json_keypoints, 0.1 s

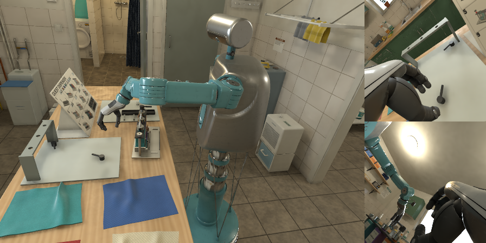R 332 -189 204, 40 84 -37, 16 33 93, 22, tips 17 21 106, 17 73 108, 6 44 74. L 553 211 168, 0 -1 -100, -80 -59 0, 39, tips 15 -20 124, 24 -74 126, 6 -74 125. Base. Camera 143 1079 740, 7 -87 -49, -99 -13 8
{"right": {"points": [283.5, -289.4, 248.5, 328.7, -196.2, 184.3, 335.6, -182.1, 223.4], "thumb": [16.9, 20.9, 106.2], "index": [16.7, 72.5, 108.0], "middle": [6.3, 43.7, 74.1]}, "left": {"points": [552.3, 212.1, 287.6, 528.7, 193.5, 167.7, 576.5, 228.8, 167.5], "thumb": [15.1, -19.8, 124.2], "index": [24.1, -74.2, 125.5], "middle": [6.2, -74.3, 125.1]}, "base": [0.0, 0.0, 0.000]}

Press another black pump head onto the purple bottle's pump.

{"right": {"points": [283.5, -289.6, 248.5, 328.6, -196.4, 184.3, 335.6, -182.3, 223.5], "thumb": [16.8, 20.9, 106.2], "index": [16.7, 72.5, 107.9], "middle": [6.3, 43.7, 74.2]}, "left": {"points": [557.7, 224.1, 274.5, 537.3, 202.7, 154.4, 578.8, 245.6, 154.5], "thumb": [15.2, -19.6, 124.2], "index": [24.0, -74.2, 125.5], "middle": [6.2, -74.4, 125.1]}, "base": [0.1, 0.0, 0.000]}
